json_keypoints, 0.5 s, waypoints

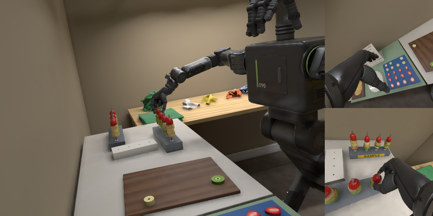R 336 -544 134, 27 26 -93, 70 -71 0, 19, tips 14 23 124, 15 70 125, 7 45 63, -10 43 56, -22 42 51. L 360 327 485, 0 0 -100, -100 1 0, 96, tips 15 12 123, 21 -106 124, 4 -106 125, -13 -107 122, -28 -104 102. Base. Camera 785 761 480, -33 -91 -23, -92 37 -13
{"right": {"points": [304.0, -575.2, 245.3, 322.5, -529.7, 134.0, 350.0, -557.6, 134.1], "thumb": [14.3, 23.1, 124.4], "index": [14.8, 69.8, 125.4], "middle": [6.7, 44.7, 62.8], "ring": [-10.0, 43.3, 55.8], "little": [-22.0, 41.6, 50.7]}, "left": {"points": [359.8, 326.3, 604.6, 302.0, 327.1, 484.5, 418.0, 326.3, 484.7], "thumb": [15.0, 12.0, 123.1], "index": [21.1, -105.7, 124.2], "middle": [4.0, -106.2, 125.3], "ring": [-12.5, -106.9, 121.5], "little": [-28.1, -104.4, 102.2]}, "base": [0.0, 0.0, 0.000]}

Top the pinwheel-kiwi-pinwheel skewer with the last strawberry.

{"right": {"points": [304.1, -575.2, 245.3, 320.1, -527.2, 134.1, 352.6, -560.1, 134.2], "thumb": [15.2, 17.9, 124.4], "index": [14.8, 74.1, 125.3], "middle": [6.7, 43.7, 73.9], "ring": [-9.9, 40.7, 64.6], "little": [-21.1, 39.3, 55.9]}, "left": {"points": [360.0, 326.2, 604.6, 302.1, 326.9, 484.5, 418.1, 326.2, 484.6]}, "base": [-0.2, -0.1, 0.000]}
